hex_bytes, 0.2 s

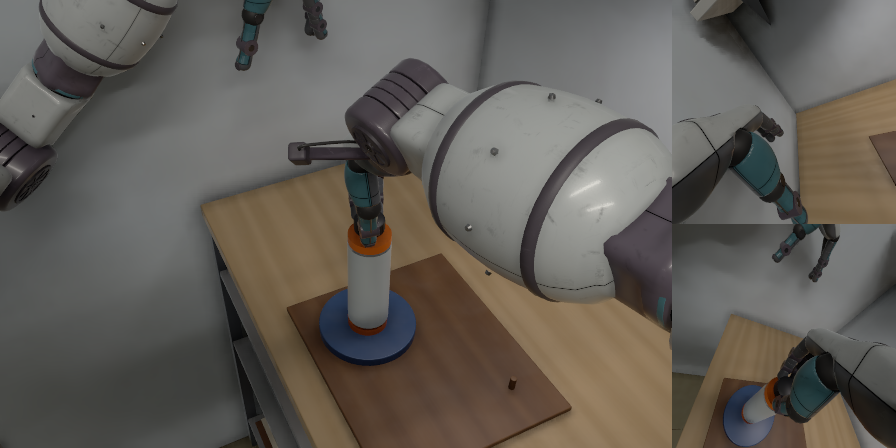R 29 547 635, -1 100 0, -4 0 100, 28, tips 21 31 153, 30 79 154, 6 81 154. L -87 426 895, 0 100 0, -71 0 -71, 119, tips 21 13 152, 30 -130 154, 6 -130 154. Camera 767, -1 66 75, 100 2 0

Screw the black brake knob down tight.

7F280B7FE7FD805B98E398007DA80D7FE81A8087FD80E8028027FF800800800801000800800800800800800800800800
